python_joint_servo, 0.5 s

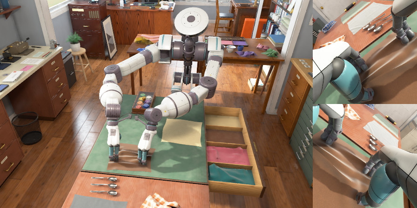R joints 111 45 -78 67 70 -53 18, 984 -369 820, 1 0 -100, 99 12 1, 57, tips 22 20 153, 30 97 154, 6 99 154. L joints 116 -5 -85 44 52 -62 50, 993 -199 820, 0 0 -100, -100 10 0, 54, tips 21 -21 153, 30 -95 154, 6 -97 154. Torso joints 325. Base. Camera 1984 13 1849, -83 -12 -55, -14 99 0
right.servo_j([1.940, 0.787, -1.368, 1.161, 1.221, -0.918, 0.307])
right.gripper.move(0.057)
right.move_thumb(0.022, 0.020, 0.153)
right.move_index(0.030, 0.097, 0.154)
right.move_middle(0.006, 0.099, 0.154)
left.servo_j([2.018, -0.080, -1.487, 0.764, 0.915, -1.077, 0.877])
left.gripper.move(0.054)
left.move_thumb(0.021, -0.021, 0.153)
left.move_index(0.030, -0.095, 0.154)
left.move_middle(0.006, -0.097, 0.154)
torso.move(0.325)
base.move(0.000, 0.000, 0.000)

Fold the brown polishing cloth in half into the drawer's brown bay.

right.servo_j([1.939, 0.784, -1.369, 1.154, 1.224, -0.921, 0.302])
right.gripper.move(0.009)
right.move_thumb(0.022, 0.046, 0.150)
right.move_index(0.029, 0.074, 0.152)
right.move_middle(0.006, 0.081, 0.152)
left.servo_j([2.015, -0.081, -1.490, 0.765, 0.909, -1.072, 0.883])
left.gripper.move(0.015)
left.move_thumb(0.022, -0.043, 0.150)
left.move_index(0.030, -0.078, 0.153)
left.move_middle(0.006, -0.082, 0.153)
